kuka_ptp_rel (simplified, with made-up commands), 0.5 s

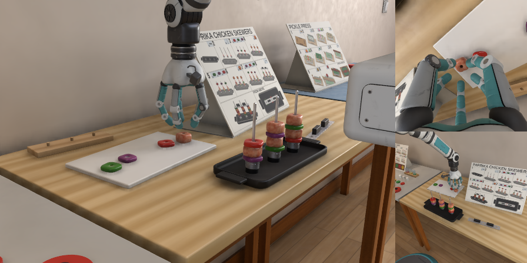R joints 11 52 82 0 46 -14, 672 -121 66, 0 0 -100, 100 4 0, 43, tips 0 -30 147, 28 -10 147, 17 24 147, -18 24 147, -28 -9 147. Torso joints 780. Base. Camera 17 628 334, 61 -74 -29, -77 -63 0

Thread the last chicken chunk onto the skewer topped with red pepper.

PTP_REL {A1 0.00, A2 2.59, A3 -0.84, A4 0.00, A5 -1.74, A6 0.00}
GRIP(43.6)
